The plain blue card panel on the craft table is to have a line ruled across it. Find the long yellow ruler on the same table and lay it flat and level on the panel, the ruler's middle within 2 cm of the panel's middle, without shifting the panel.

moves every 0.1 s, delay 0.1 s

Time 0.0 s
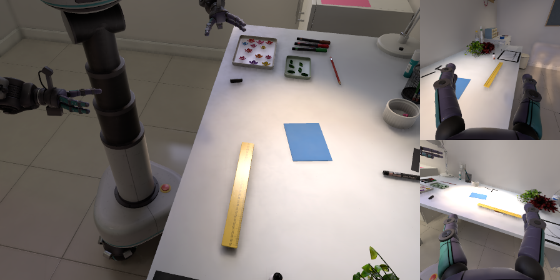C545 R435614395600507502503472404083t500450596i508549597m492549597e380561374 L510605458521507402402510480083t500550596i508451597m492451597e520549504

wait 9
L500500499
L501499491503501500500t500496500i500504500m500504500
L502498480506502501500t500493500i500507500m500507500
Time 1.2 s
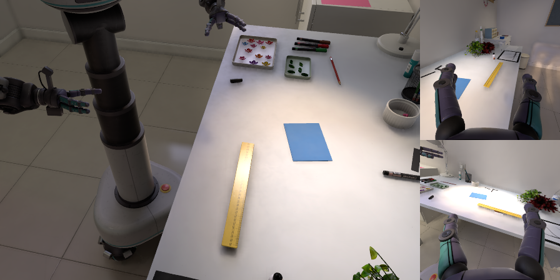C545 R435614395600507502503472404083t500450596i508549597m492549597e380561374 L510605457521508402402510480083t500550596i508451597m492451597e520548503

L504498466511503502500t500490497i500510497m500510497
L506498455514504502500t500489493i500511493m500511493
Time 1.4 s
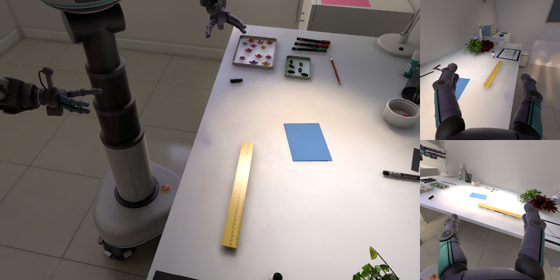C545 R435614395600507502503472404083t500450596i508549597m492549597e380561374 L511604451519514403402510483078t500545596i508456597m492456597e520545500

L506498450516504501500t500490492i500511491m500511491
L506498450516505501500t500492492i500511490m500511490
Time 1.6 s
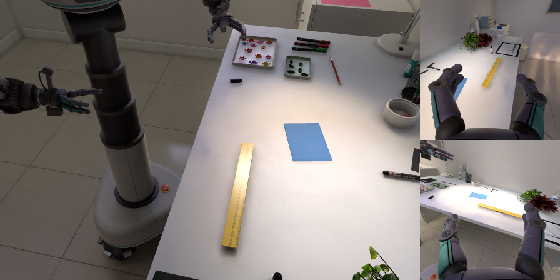C545 R435614395600507502503472404083t500450596i508549597m492549597e380561374 L513604440515525404401510487063t500538593i508464593m492464593e520541496

L506498450516506501500i500504495m500504495
L507499449516505501500t500497496i500504496m500504496
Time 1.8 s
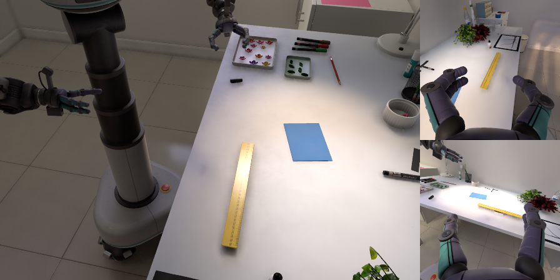C545 R435614395600507502503472404083t500450596i508549597m492549597e380561374 L514604429511537408401511493051t500533588i508470588m492470588e519537488

L507499448516506500500t500498497
L506499448515507500500t500498498
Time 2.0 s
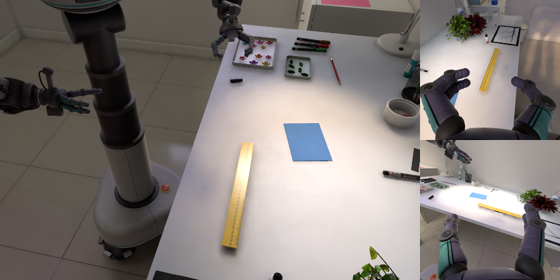C545 R435614395600507502503472404083t500450596i508549597m492549597e380561374 L515604418507548413401511498049t500531586i508471586m492471586e517533477

L506500448514507500500t500498500
L506501449514508499500t500498500
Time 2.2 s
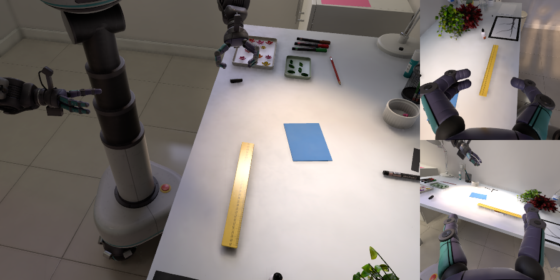C545 R435614395600507502503472404083t500450596i508549597m492549597e380561374 L517604406502558418401511505046t500530584i508473585m492473585e515532468

L505503449513510498500
L506504451511511497500e512546487
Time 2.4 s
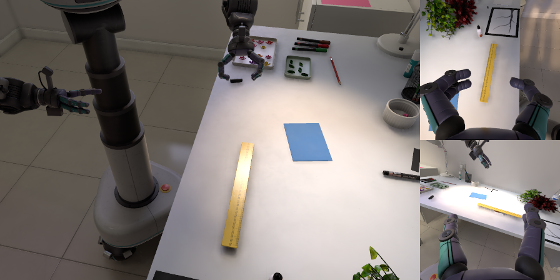C545 R435614395600507502503472404083t500450596i508549597m492549597e380561374 L517605394497566425401510514045t500529585i508473585m492473585e516538464

L508505457508511497500
L504507462504511498500
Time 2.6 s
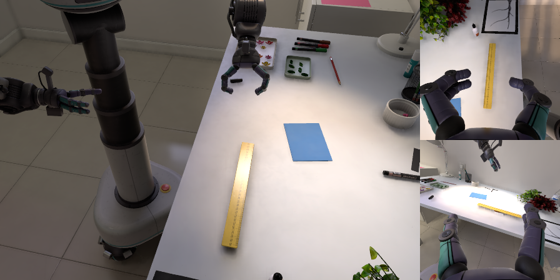C545 R435614395600507502503472404083t500450596i508549597m492549597e380561374 L519606384492572431403511522045t500529584i508473585m492473585e518550460

L501507473501508499500
L499505484499505500500
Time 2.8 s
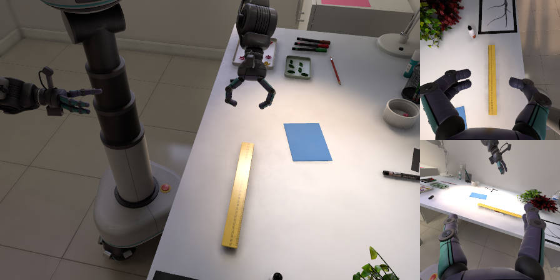C545 R435614395600507502503472404083t500450596i508549597m492549597e380561374 L519608376488574434405511530045t500529584i508473585m492473585e516556455

L499503493
L500501498499501500500
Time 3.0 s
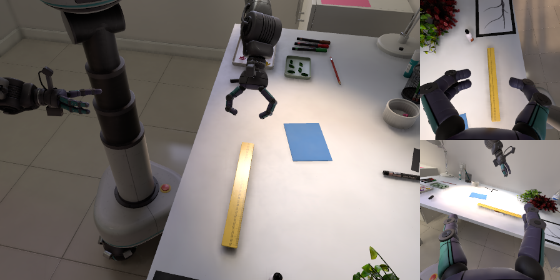C545 R435614395600507502503472404083t500450596i508549597m492549597e380561374 L519609374486573434406511533045t500529584i508473585m492473585e515559453

hold
hold
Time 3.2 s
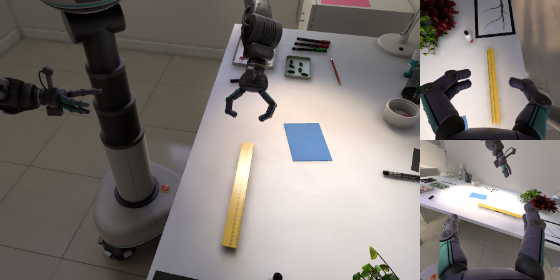C545 R435614395600507502503472404083t500450596i508549597m492549597e380561374 L519610373485573433407512534045t500529584i508473585m492473585e515559453

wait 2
R500501500 L500500500
R500504500e500505500 L500504500e500504500
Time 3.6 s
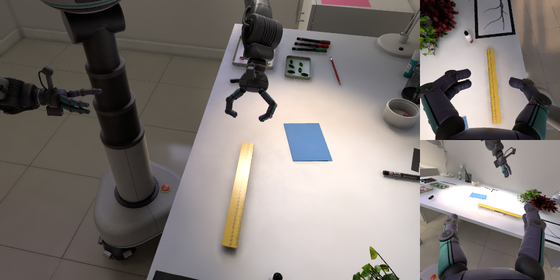C545 R435614395600507502503472404083t500450596i508549597m492549597e380561374 L519610373485573433406512533045t500529584i508473585m492473585e515559453

R500510501e499510500 L500510501e500510500
R499516501e499516500 L500515500e500516500
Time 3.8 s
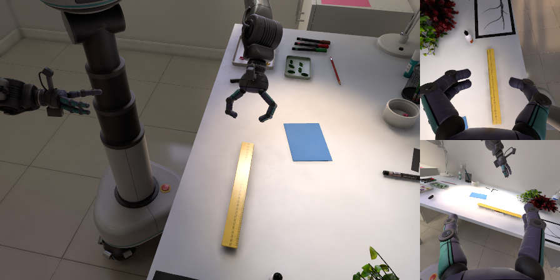C545 R435616395600507502503472404083t500450596i508549597m492549597e380563374 L519611373485573433406512533045t500529584i508473585m492473585e515561453

R500520500e500520500 L500520500e500520500
R500524500e502524500 L499525500e500523499
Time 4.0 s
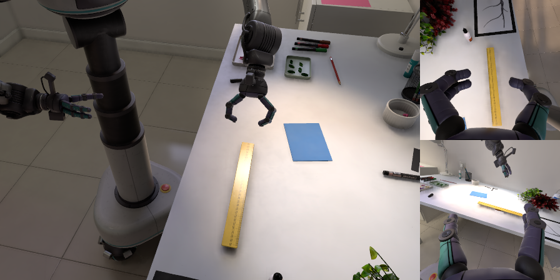C545 R435620395600507502503472404083t500450596i508549597m492549597e380568374 L519615373485573433406512533045t500529584i508473585m492473585e515566453

R500526500e502525500 L500526500e500524500
R500521500e500521500 L500521500e500521500
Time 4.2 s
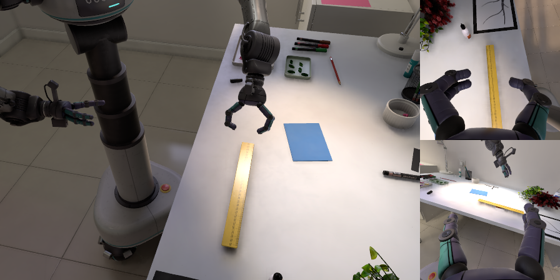C545 R435626395600507502504472404083t500450596i508549597m492549597e380574374 L519621373485573433406512533045t500529584i508473585m492473585e515571453

R500518500e500519500 L500518500e500519500
R500521500e500521500 L500521501e500521500
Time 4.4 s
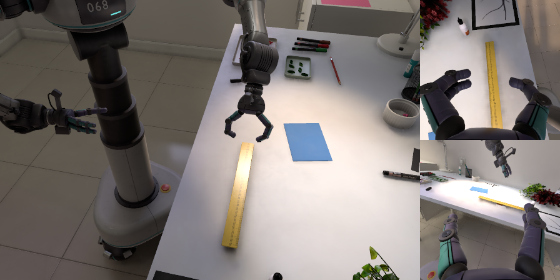C545 R435630395600507502503472404083t500450596i508549597m492549597e380578374 L519626373485573433406512533045t500529584i508473585m492473585e515576453

R500519500e500519500 L499518500e500519501
R499516500e500516500 L500516500e500517500
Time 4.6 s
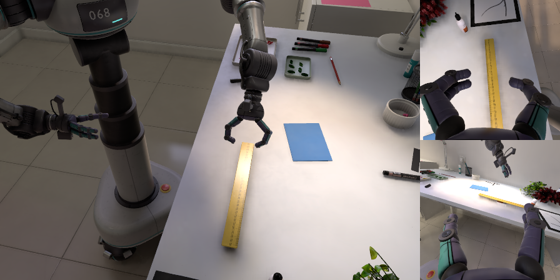C545 R435635395600507502503472404083t500450596i508549597m492549597e380582374 L519630373485573433406512533045t500529584i508473585m492473585e515580453

R499515501e500515500 L500515501e501515501
R500516501e500516500 L500516500e500516500
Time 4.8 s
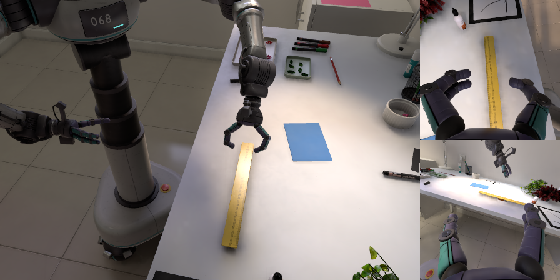C545 R435638395600507502503472404083t500450596i508549597m492549597e380586374 L519634373485573433406512533045t500529584i508473585m492473585e515584453

R500515500e500515500 L500515500e500515500
R500515500e500515500 L500515500e500515500
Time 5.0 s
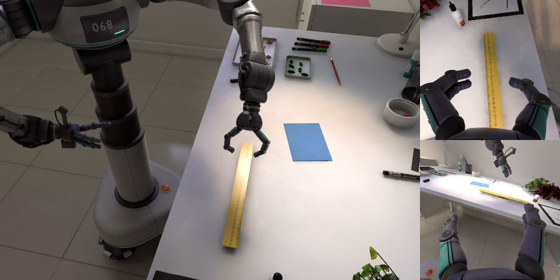C545 R435642395600507502503472404083t500450596i508549597m492549597e380589374 L519637373485573433406512533045t500529584i508473585m492473585e515587453

R500515500e500516500 L500515500e500516500
R500518500e500518500 L499518500e500518500
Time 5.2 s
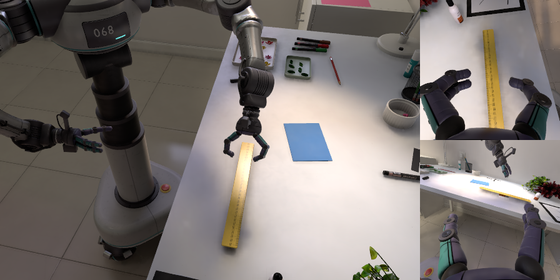C545 R435645395600507502503472404083t500450596i508549597m492549597e380593374 L519641373485573433406512533045t500529584i508473585m492473585e515591453

R500517500e499518500 L500517500e500518500
R500519500e500519500 L500519500e500519500
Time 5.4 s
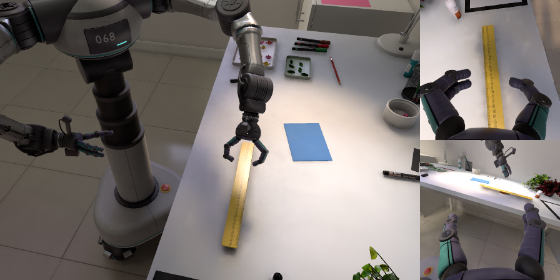C545 R435650395600507502503472404083t500450596i508549597m492549597e380597374 L519645373485573433406512533045t500529584i508473585m492473585e515595453

R500519500e500519500 L500519501e501518500
R500517500e499518500 L500517500e500518501
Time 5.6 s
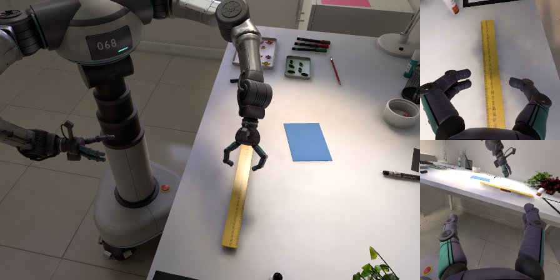C545 R435654395600507502503472404083t500450596i508549597m492549597e380601374 L519649373485573433406512533045t500529584i508473585m492473585e515599453

R500515501e498516500 L500515500e501518501
R500510500e499511500 L500510500e501513501
